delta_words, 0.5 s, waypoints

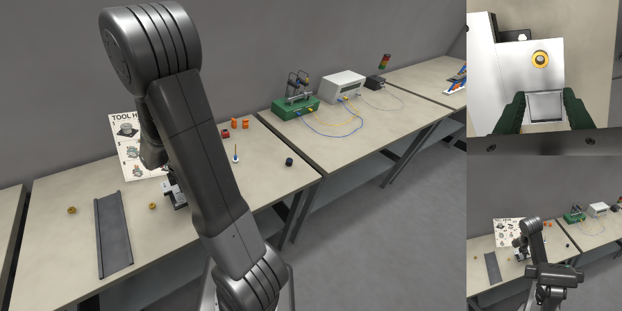R -175 629 475, 0 100 0, 48 0 -88, 46. Base. Camera 736, 0 68 73, 100 0 0

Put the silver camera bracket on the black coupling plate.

R down 2 tipaway 1 close 10 B500500500
